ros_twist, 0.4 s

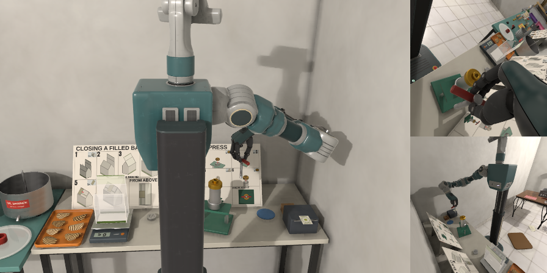R 394 -254 1071, 1 -1 -100, -33 94 -2, 12, tips 15 32 124, 24 58 126, 6 60 125, -10 43 56, -22 41 51. Base. Camera -869 -4 1688, 92 -7 -38, -7 -100 2

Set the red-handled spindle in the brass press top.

twist: {linear: {x: -0.033, y: 0.192, z: 0.086}, angular: {x: 0.02, y: 0.01, z: 1.51}}
gripper: {position: 0.000}
thumb: {thumb_x: 0.000, thumb_y: 0.000, thumb_z: 0.000}
index: {index_x: 0.000, index_y: 0.000, index_z: 0.000}
middle: {middle_x: 0.000, middle_y: 0.000, middle_z: 0.000}
ring: {ring_x: 0.000, ring_y: 0.000, ring_z: 0.000}
little: {little_x: 0.000, little_y: 0.000, little_z: 0.000}
cmd_vel: {linear: {x: 0.000, y: 0.000}, angular: {z: 0.000}}
